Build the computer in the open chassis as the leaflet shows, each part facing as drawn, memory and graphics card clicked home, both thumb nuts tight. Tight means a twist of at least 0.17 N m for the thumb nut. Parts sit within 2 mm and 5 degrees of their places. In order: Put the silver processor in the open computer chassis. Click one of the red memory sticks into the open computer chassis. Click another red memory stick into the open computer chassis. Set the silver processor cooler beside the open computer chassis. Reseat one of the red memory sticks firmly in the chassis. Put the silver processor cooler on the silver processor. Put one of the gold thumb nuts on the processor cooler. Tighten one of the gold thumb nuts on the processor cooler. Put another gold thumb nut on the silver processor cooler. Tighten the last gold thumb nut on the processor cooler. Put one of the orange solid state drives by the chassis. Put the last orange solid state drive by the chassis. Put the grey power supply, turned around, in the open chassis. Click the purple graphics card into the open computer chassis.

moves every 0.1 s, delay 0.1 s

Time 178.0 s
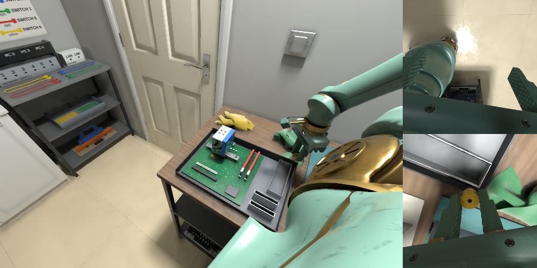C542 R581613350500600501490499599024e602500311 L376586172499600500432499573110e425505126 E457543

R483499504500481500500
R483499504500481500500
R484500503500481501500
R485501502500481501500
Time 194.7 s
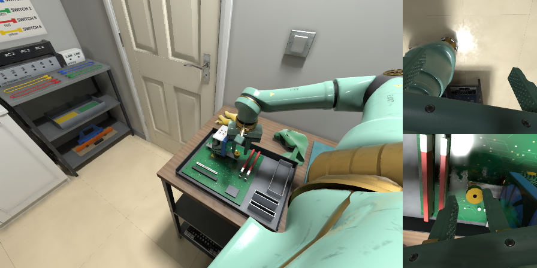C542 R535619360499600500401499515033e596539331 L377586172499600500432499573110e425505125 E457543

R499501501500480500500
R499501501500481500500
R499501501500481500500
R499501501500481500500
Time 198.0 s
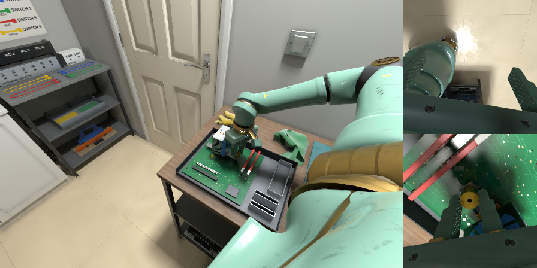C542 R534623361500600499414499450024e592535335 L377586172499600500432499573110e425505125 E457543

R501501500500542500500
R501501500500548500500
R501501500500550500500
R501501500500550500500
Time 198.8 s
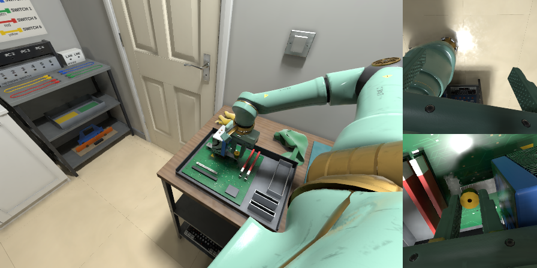C542 R533624361499600500425499566024e592535334 L377586172499600500432499573110e425505126 E457543

R500501500500550500500
R500501500500550500500
R500500500500550500500
R500500500500549500500
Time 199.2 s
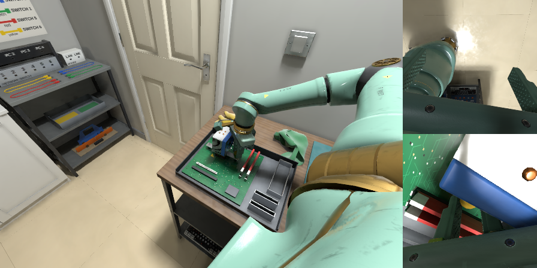C542 R533624362499600500487499599024e592535334 L377586172499600500432499573110e425505126 E457543

R500500500500550500500
R500500500500549500500
R500500500500549500500
R500500500500550500500
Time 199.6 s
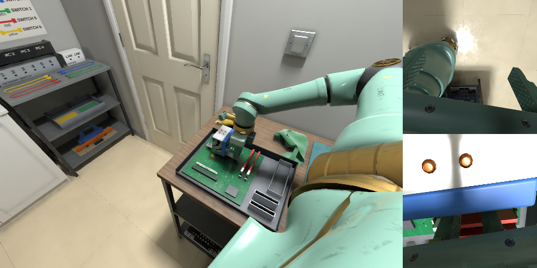C542 R533624362500600501554499584024e593536334 L377586172499600500432499573110e425505125 E457543

R501500500500549500500
R501500501500549500500
R500500501500549500500
R501501501500549500500
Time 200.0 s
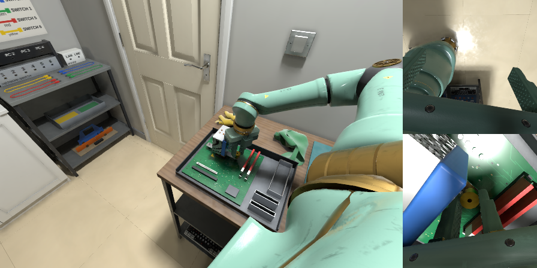C542 R534624362500600500596499527024e593536334 L377586172499600500432499573110e425505125 E457543

R501501501500545500500
R501501501500529500500
R501501501500512500500
hold
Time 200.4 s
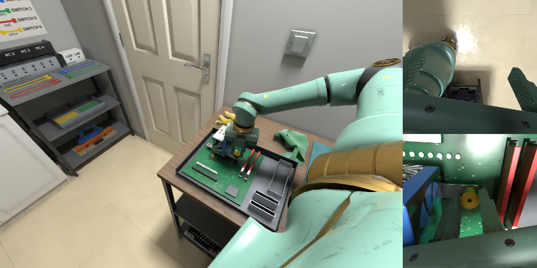C542 R534624362500600500595500468024e593536334 L377586172499600500432499573110e425505126 E457543

hold
R501501500500521500500
R501501500500544500500
R501501500500554499500
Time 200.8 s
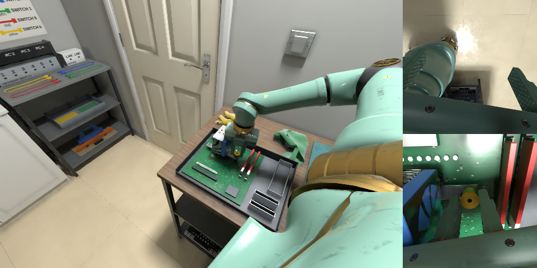C542 R534624362500600500590500456024e593536334 L377586172499600500432499573110e425505126 E457543

R501501501500555499500
R502501501500556500500
R502501500500555500500
R502501500500555500500
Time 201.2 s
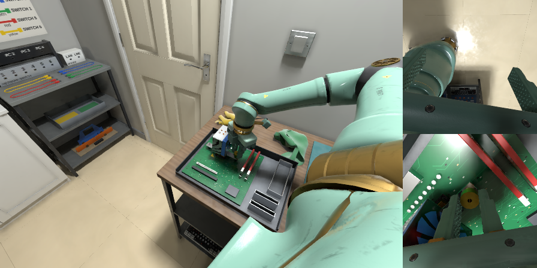C542 R535624362500600500532500405024e593536334 L377586172499600500432499573110e425505126 E457543

R501500500500551500500
R501500500500534500500
hold
hold
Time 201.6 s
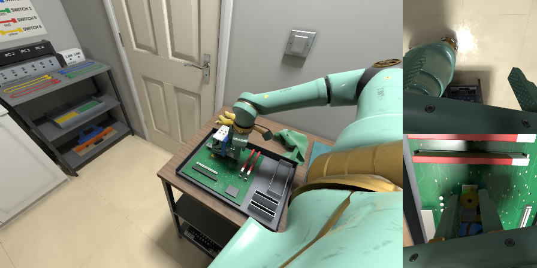C542 R534624361500600500466500406024e593536334 L377586172499600500432499573110e425505125 E457543

hold
R502500500500500499515
R502500500500500499505
hold
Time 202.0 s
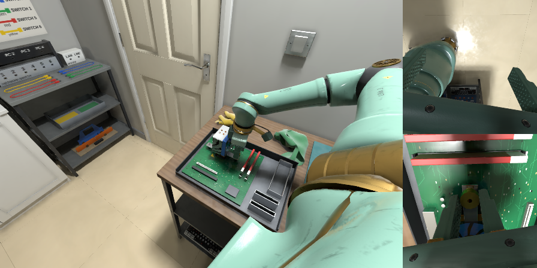C542 R535624361500600500463500407038e593536334 L377586172499600500432499573110e425505125 E457543

R500500500
hold
hold
hold
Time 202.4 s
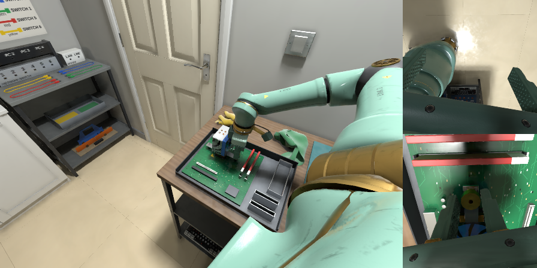C542 R535624361500600500464500407029e593536334 L377586172499600500432499573110e425505125 E457543

R500499499500477500500
R500499499500454500500
R500500500500444500500
R500500500500444500500
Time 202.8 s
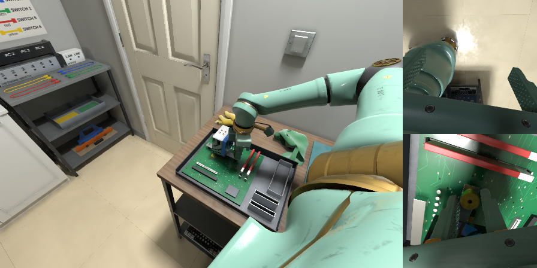C542 R535624361500600500505500400029e593535334 L377586172499600500432499573110e425505125 E457543

R500500500500444500500e500499499
R500500500500444500500
R500500500500443499500e499499499
R500499500500444500500
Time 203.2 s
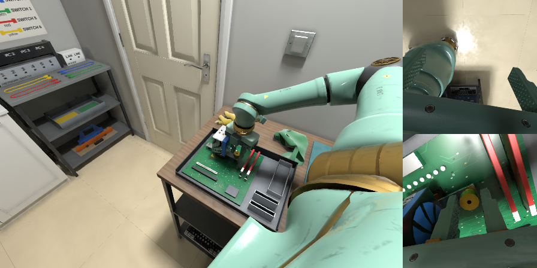C542 R535624362500600500576500435029e592535334 L377586172499600500432499573110e425505125 E457543

R500500500500445500500
R500500500500444500500
R500500500500444500500
R500500500500443500500
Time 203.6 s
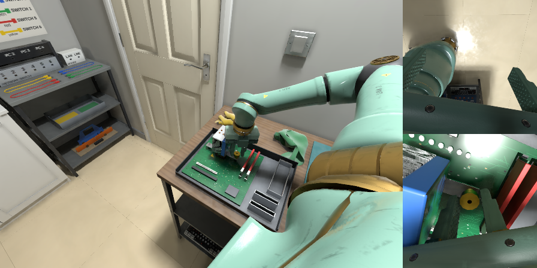C542 R534624362501600500600499510029e592534335 L377586172499600500432499573110e425505125 E457543

R500499500500443500500e500500499
R500499500500443500500
R500499499500444500500
R500499499500444500500
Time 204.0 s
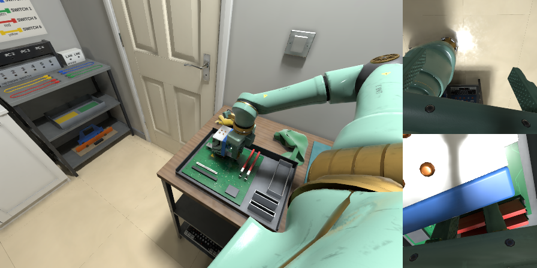C542 R533624362500600501552499585029e591533335 L377586172499600500432499573110e425505125 E457543

R500500499500444500500e500498499
R500500500500445500500
R501500500500444500500e499498501
R500500501500444500500
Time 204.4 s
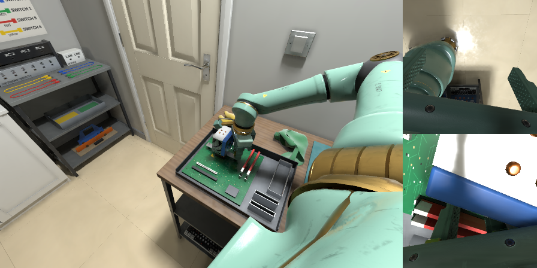C542 R533624361500600501484499599029e591533335 L377586172499600500432499573110e425505125 E457543

R500500500500444500500e498496501
R500499500500443500500
R501500499500444500500
R501499500500444500500e496493502
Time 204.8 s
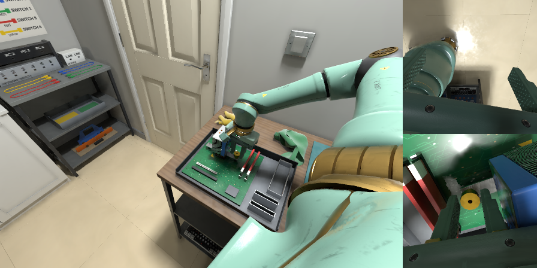C542 R533624361499600500417499556029e590531336 L376586172499600500432499573110e425505125 E457543

R500499500500444499500
R500499500500443500500
R500500500500444500500e494491503
R500500500500447500500
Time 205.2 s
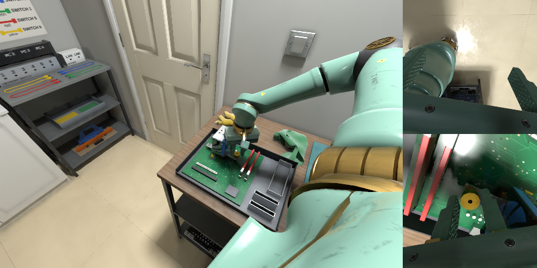C542 R534624361499600500402499478029e588527337 L376586172499600500432499573110e425505125 E457543

R501500500500467500500
R501500500500487500500
hold
hold
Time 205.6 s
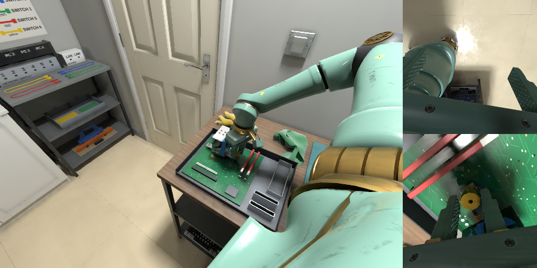C542 R534625361499600500419499442029e586525338 L376586172499600500432499573110e425505125 E457543

R500499499500500500471
R499499500
hold
hold
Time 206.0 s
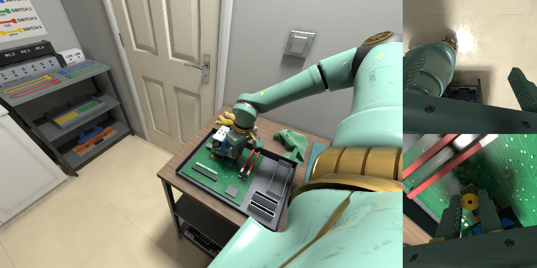C542 R534625361499600500419499441022e586525338 L376586172499600500432499573110e425505126 E457543

hold
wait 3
R499499501500523500500
R499499501500546500500
R499499501500557500500e507512497
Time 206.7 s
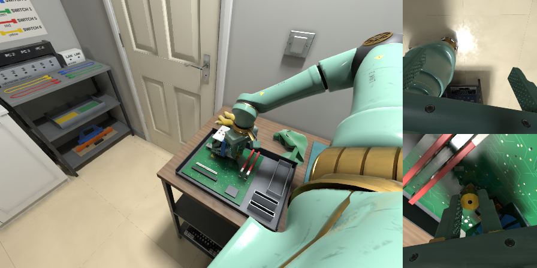C542 R534625361499600499409499460022e586525338 L376586172499600500432499573110e425505125 E457543

R500499501500558500500
R500499501500557500500
R500499501501558500500
R500499501501557500500
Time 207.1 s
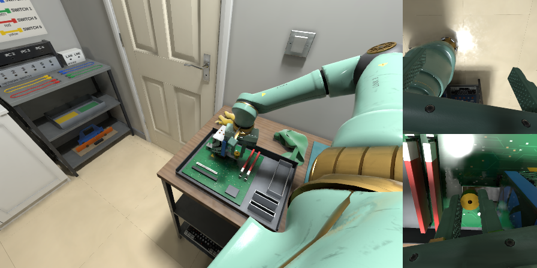C542 R533624361499600500408500539022e589529337 L377586172499600500432499573110e425505125 E457543

R500499501500557500500e505508498
R500499501500556500500
R501499501501557500500
R501499500501557500500
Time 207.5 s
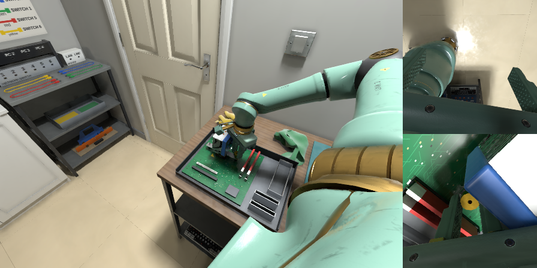C542 R533624361500600500466500594022e590532336 L377586172499600500432499573110e425505125 E457543

R500499500501557500500
R500499500500557500500
R500499500500557500500
R500499500500557500500
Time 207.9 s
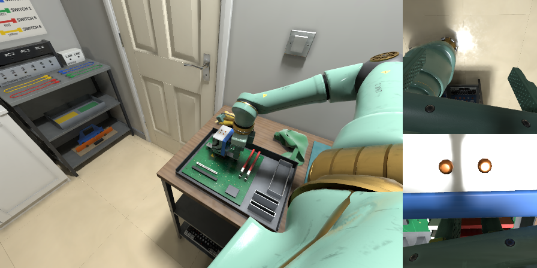C542 R533624362500600501546499589022e591533335 L377586172499600500432499573110e425505125 E457543

R501499500500557500500
R501499500500557500500
R500499500500557500500
R500499499500557500500
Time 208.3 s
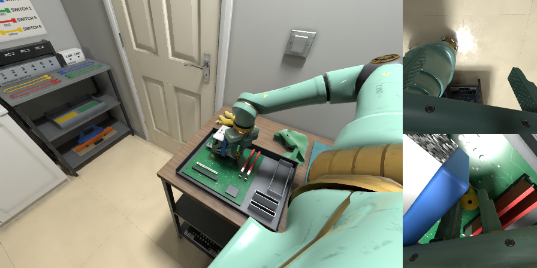C542 R534624362500600500599499517022e592534335 L377586172499600500432499573110e425505125 E457543

R500499499500553500500
R500499499500534500500
hold
R500499499500502500500
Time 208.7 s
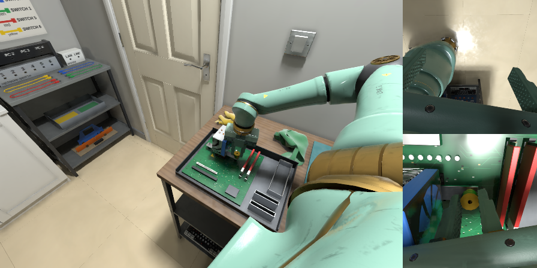C542 R534624362501600500594499467022e592534335 L377586172499600500432499573110e425505125 E457543

hold
hold
R500499499500520500500
R500499500500541500500
R500499500500551500500
